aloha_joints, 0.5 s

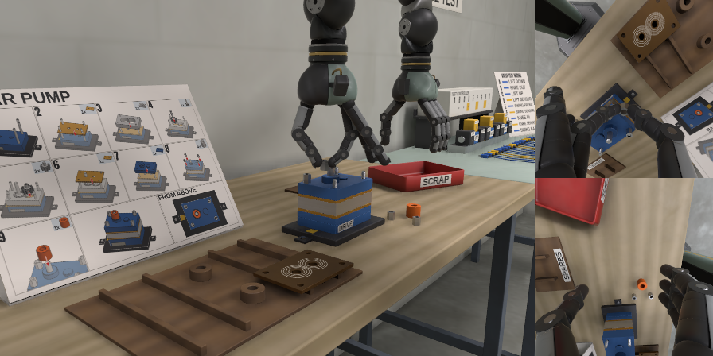R joints 91 48 -118 119 -66 -12 -21, 414 -235 143, 0 0 -100, -100 1 0, 103, tips 0 -61 145, 23 59 147, 0 59 147, -23 59 147. L joints 91 27 -114 118 -69 -11 42, 401 105 154, 0 0 -100, 73 68 0, 7, tips 0 14 145, 23 -89 140, 0 -11 147, -23 -81 144. Torso joints 925. Base. Camera -32 737 287, 65 -73 -21, -75 -66 -1
[1.583, 0.466, -1.990, 2.058, -1.197, -0.186, 0.732, 0.06, 0.000, 0.014, 0.145, 0.023, -0.089, 0.140, 0.000, -0.011, 0.147, -0.023, -0.081, 0.144, 1.593, 0.844, -2.051, 2.080, -1.148, -0.208, -0.373, 0.82, 0.000, -0.061, 0.145, 0.023, 0.059, 0.147, 0.000, 0.059, 0.147, -0.023, 0.059, 0.147, 0.925, 0.000, 0.000, 0.000]

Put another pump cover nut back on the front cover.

[1.551, 0.406, -1.940, 1.997, -1.231, -0.174, 1.677, 0.00, 0.000, -0.001, 0.138, 0.023, -0.089, 0.140, 0.000, 0.012, 0.135, -0.023, -0.080, 0.145, 1.594, 0.845, -2.050, 2.081, -1.149, -0.208, -0.372, 0.82, 0.000, -0.062, 0.145, 0.023, 0.059, 0.147, 0.000, 0.059, 0.147, -0.023, 0.059, 0.147, 0.925, 0.000, 0.000, 0.000]
